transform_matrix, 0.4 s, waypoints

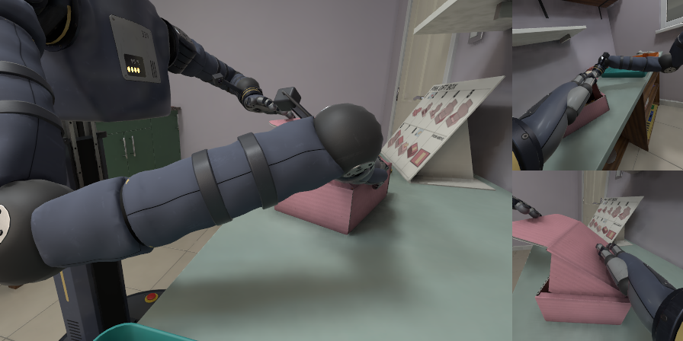R 529 -46 858, -25 57 -78, 65 70 30, 32, tips 54 101 80, 27 143 97, 4 153 102, -18 145 98, -32 104 103. L 347 77 928, 2 -59 -81, -67 59 -44, 30, tips 56 -104 74, 26 -143 97, 4 -154 102, -18 -145 97, -40 -123 84. Base. Camera 496 -507 1011, -22 94 -27, 97 24 1
right matrix: -0.721 0.646 -0.252 0.529 0.431 0.701 0.568 -0.046 0.543 0.301 -0.784 0.858; gripper: 0.032; thumb: 0.054 0.101 0.080; index: 0.027 0.143 0.097; middle: 0.004 0.153 0.102; ring: -0.018 0.145 0.098; little: -0.032 0.104 0.103
left matrix: -0.739 -0.673 0.016 0.347 -0.552 0.592 -0.586 0.077 0.386 -0.442 -0.810 0.928; gripper: 0.030; thumb: 0.056 -0.104 0.074; index: 0.026 -0.143 0.097; middle: 0.004 -0.154 0.102; ring: -0.018 -0.145 0.097; little: -0.040 -0.123 0.084
base: 0.000 0.000 0.000

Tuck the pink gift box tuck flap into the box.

right matrix: -0.721 0.646 -0.251 0.530 0.431 0.702 0.568 -0.046 0.543 0.301 -0.784 0.859; index: 0.027 0.144 0.097; middle: 0.004 0.154 0.102; little: -0.032 0.103 0.102
left matrix: -0.762 -0.647 -0.031 0.350 -0.506 0.625 -0.595 0.078 0.404 -0.438 -0.803 0.911; thumb: 0.055 -0.104 0.074; index: 0.026 -0.142 0.097; middle: 0.004 -0.153 0.101; little: -0.041 -0.124 0.084
